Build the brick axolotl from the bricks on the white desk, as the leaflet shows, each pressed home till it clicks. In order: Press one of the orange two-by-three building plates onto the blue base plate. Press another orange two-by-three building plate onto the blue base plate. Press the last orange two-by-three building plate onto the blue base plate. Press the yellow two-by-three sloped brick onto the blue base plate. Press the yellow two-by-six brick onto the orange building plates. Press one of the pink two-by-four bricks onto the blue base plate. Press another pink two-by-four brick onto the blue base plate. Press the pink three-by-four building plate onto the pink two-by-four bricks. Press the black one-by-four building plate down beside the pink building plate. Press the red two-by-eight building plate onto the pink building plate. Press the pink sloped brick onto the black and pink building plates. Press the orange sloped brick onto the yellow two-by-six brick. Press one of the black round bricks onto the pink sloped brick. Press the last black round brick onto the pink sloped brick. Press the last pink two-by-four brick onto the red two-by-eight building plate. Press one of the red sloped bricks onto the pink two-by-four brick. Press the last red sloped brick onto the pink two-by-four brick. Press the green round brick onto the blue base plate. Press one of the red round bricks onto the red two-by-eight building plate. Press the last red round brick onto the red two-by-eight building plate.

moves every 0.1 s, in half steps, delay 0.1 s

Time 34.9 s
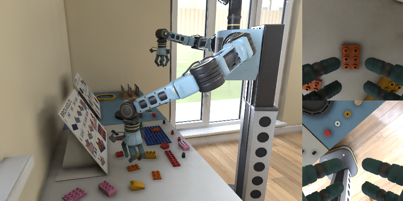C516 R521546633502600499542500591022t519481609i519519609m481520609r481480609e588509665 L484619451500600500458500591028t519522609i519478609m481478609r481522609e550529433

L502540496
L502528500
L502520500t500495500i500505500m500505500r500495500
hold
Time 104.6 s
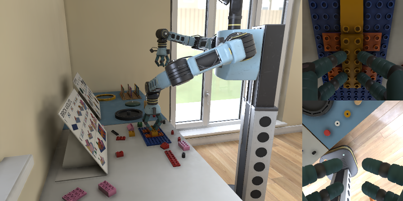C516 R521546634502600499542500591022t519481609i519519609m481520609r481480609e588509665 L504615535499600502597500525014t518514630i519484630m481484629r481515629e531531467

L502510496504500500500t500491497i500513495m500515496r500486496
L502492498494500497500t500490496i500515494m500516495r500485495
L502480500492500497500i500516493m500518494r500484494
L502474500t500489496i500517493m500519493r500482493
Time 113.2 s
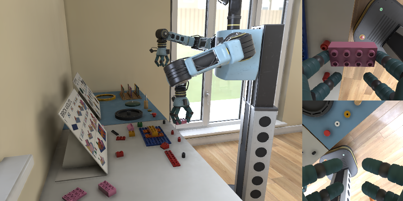C516 R521547634502600499542500591022t519481609i519519609m481520609r481480609e588509665 L544607542505599486594499533059t519537631i519462631m481475630r481525630e530532478

L501498526t500481496i500529493m500515495r500484495
Lt500483497i500526494m500509497r500491497
L502498500502502500500t500487498i500521496m500499500r500502500
L502498498t500490499i500517498m500491503r500509503
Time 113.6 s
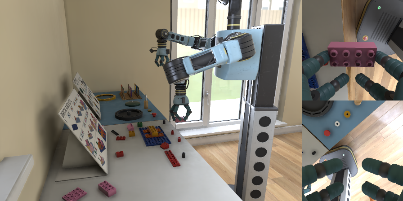C516 R521547634502600499542500591022t519481609i519519609m481520609r481480609e588509665 L544607547503599486597500523057t519536631i519462631m481489626r481511626e530532482

L502498498502500500500t500493500i500514499m500488504r500512504
Lt500494500i500511499m500489503r500511503 B499500500
Lt500495500i500510499m500491502r500509502 B491504500
L502500498t500492499i500513498m500498500r500502500 B478510500
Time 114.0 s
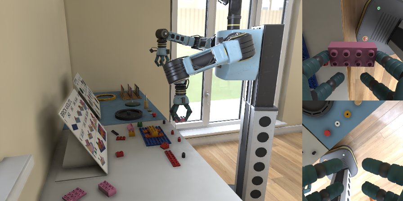C516 R521547634502600499542500591022t519481609i519519609m481520609r481480609e589509664 L544607547504599486597499523059t519537631i519462631m481477630r481523630e531532481

Lt500488499i500519497m500505499r500495499 B466515500
Lt500484497i500526495m500513496r500487496 B463516500
Lt500483497i500527494m500514496r500487496 B470514500
Lt500485498i500523496m500506498r500494498 B484508500
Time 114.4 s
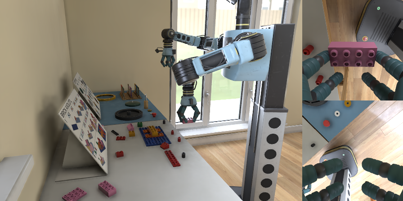C516 R535546625501600500542500591022t519481609i519519609m481520609r481480609e603509657 L558607539503599487597500523058t519536631i519463631m481482628r481517628e544532474

Lt500489499i500519497m500497501r500503501 B500505500
Lt500491499i500515498m500491503r500509503 B515508500
Lt500493500i500513499m500490503r500510503 B527516500
Lt500494500i500511499m500491502r500509502 B537523500
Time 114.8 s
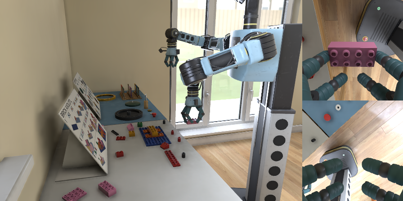C516 R532547624502600499543500591022t519481609i519519609m481520609r481480609e597509653 L556607537503599486597500523058t519537631i519462631m481482629r481519629e539532470

Lt500493500i500512499m500495501r500505501 B544529500
Lt500490499i500516498m500501500r500499500 B549532500
Lt500486498i500522496m500508498r500491498 B552533500
Lt500483497i500526494m500513496r500487496 B552533499
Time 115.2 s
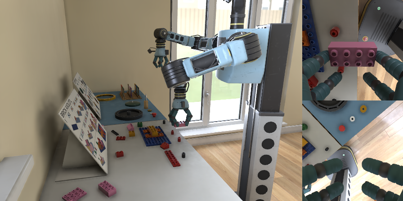C516 R512546612502600500542500591022t519481609i519519609m481520609r481480609e576509642 L535607525504599487597500523058t519537631i519462631m481477630r481523630e518532459

Lt500485497i500525495m500509497r500491497 B549531499
Lt500488499i500521497m500501500r500499500 B542527500
Lt500491499i500517498m500493502r500507502 B534522500
Lt500492500i500514499m500490503r500510503 B523515500
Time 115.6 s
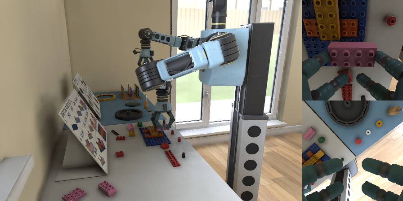C516 R490547602502600500543500590022t519481609i519519609m481520609r481480609e557509632 L514607515504599487597499522058t519537631i519462631m481485628r481515628e498532449

Lt500494499i500511499m500490502r500510502 B511508500
hold
Lt500491499i500516498m500501500r500500499
Lt500487498i500521496m500508498r500492498
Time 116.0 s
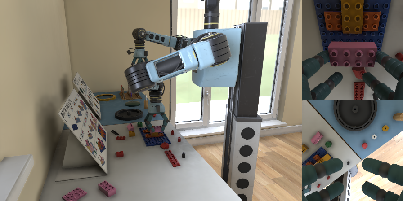C516 R487546599502600499543500590022t519481609i519519609m481520609r481480609e554509631 L510607513504599486597500522059t519537631i519462631m481475630r481525630e495532448

Lt500483497i500528494m500514496r500486496
Lt500483498i500526495m500511497r500489497
Lt500485498i500523496m500504499r500496499
Lt500489499i500519497m500495502r500505502
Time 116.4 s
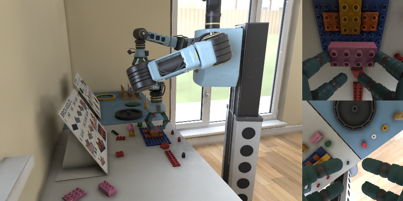C516 R486547599502600499543500590022t519481609i519519609m481520609r481480609e554509631 L509607513504599486597499523058t519537631i519463631m481487627r481513627e495532448

Lt500491500i500515498m500490503r500510503
Lt500493500i500512499m500489503r500511503
Lt500493500i500510499m500491502r500509502
Li500512499m500496501r500504501
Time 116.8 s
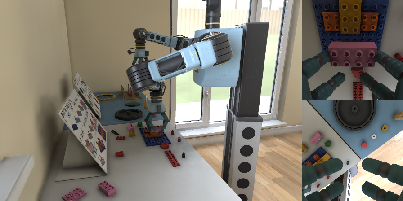C516 R487546599502600499543500590022t519481609i519519609m481520609r481480609e554509631 L510607513504599486597500522059t519537631i519463631m481478630r481522630e495532448

Lt500488499i500518498m500504499r500496499
Lt500484498i500524496m500511497r500489497
L500490496t500483497i500526494m500513496r500487496
L497478492t500485498i500524496m500507498r500493498
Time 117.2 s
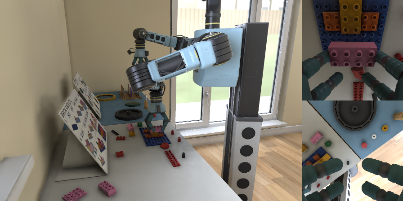C516 R486547599502600499543500590022t519481609i519519609m481520609r481480609e554509631 L510607513504599486597500522058t519537631i519463631m481482629r481518629e495532448

L497486490t500488498i500520496m500499500r500501500
L499508494t500491499i500516498m500492502r500508502
L502532496t500493500i500513499m500490503r500510503
L502546498t500493500i500511499m500490503r500510503
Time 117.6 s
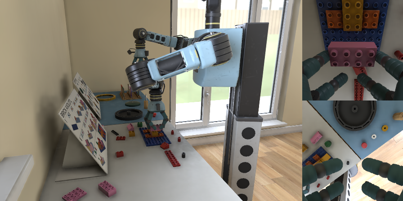C516 R486546599502600499543500590022t519481609i519519609m481520609r481480609e554509631 L509606512504599486597500522058t519537631i519463631m481482628r481518628e495532447

L502548498i500512498m500495501r500505501
L502542498t500489498i500517497m500502499r500498499
L502532500t500485498i500523496m500509497r500491497
L500522500t500483497i500525495m500512496r500488496
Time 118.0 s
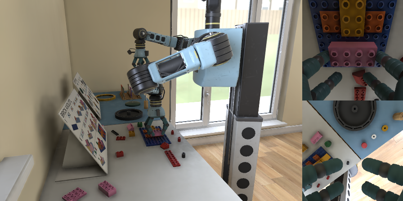C516 R486547599502600499543500590022t519481609i519519609m481520609r481480609e554509631 L509614512504599486597499522058t519537631i519463631m481477630r481523630e497535448

Lt500485498i500524496m500507498r500492498
Lt500487498i500521496m500501500r500499500
L502502498t500490499i500517498m500494502r500506502
Lt500492500i500514499m500491503r500509503
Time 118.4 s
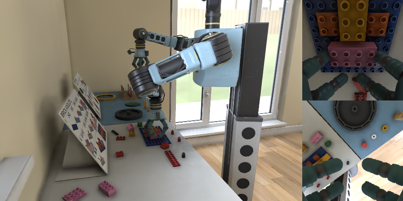C516 R486547599502600499543500590022t519481609i519519609m481520609r481480609e554509631 L509616512504599486597500522058t519537631i519463631m481485628r481515627e497536448

Lt500493500i500511499m500490503r500510503
Li500512499
L502500500t500490499i500517498m500501500r500499500
L502502504504498502500t500487498i500521497m500507498r500493498
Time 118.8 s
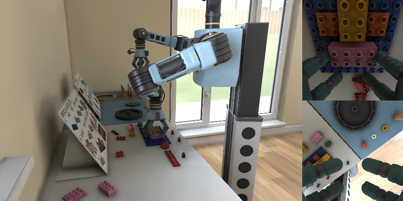C516 R486547599502600499543500590022t519481609i519519609m481520609r481480609e554509631 L509616512504599486597500522059t519537632i519462631m481475631r481524631e497536448

L503504506t500485498i500524496m500511497r500489497
L502508504504498502500t500486498i500522496m500507498r500493498
L502510502t500488499i500519497m500501500r500499500
L500508502t500491499i500516498m500495501r500506501
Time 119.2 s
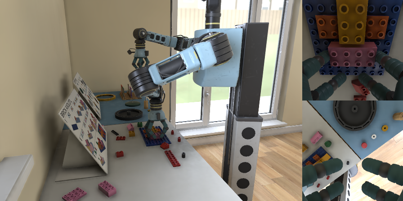C516 R486547599502600499543500590022t519481609i519519609m481520609r481480609e554509631 L509617513503599488597500523058t519537631i519463631m481484628r481515628e497537448

L500504502t500493499i500513498m500491502r500509502
L500504504i500511499m500491502r500509502
L498502504m500494501
Lt500489499i500517498m500502499r500498499
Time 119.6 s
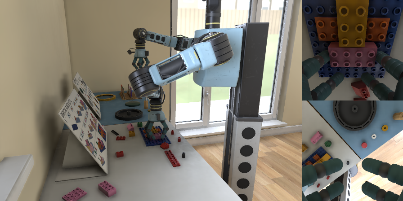C516 R487546599502600499543500590022t519481609i519519609m481520609r481480609e554509631 L509618514503599489597500524059t519537631i519462631m481476630r481524630e497537449

L498504500t500486498i500522496m500509497r500491497
L500508498t500484498i500525495m500512497r500488497
L502508496t500485498i500523496m500508498r500492498
L502504496t500487499i500521497m500501500r500499500
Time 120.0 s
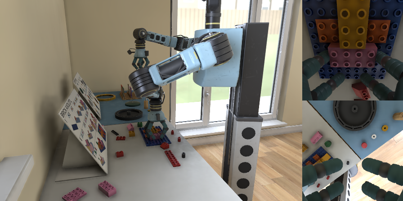C516 R487546599502600499543500590022t519481609i519519609m481520609r481480609e554509631 L509618514503599489597500523058t518537631i519463631m481484628r481516628e497537449

L502500496t500490499i500517498m500495502r500505502
Lt500492499i500514498m500491502r500509502
Lt500493500i500511499m500491502r500509502
L502500498t500494500m500492501r500507501
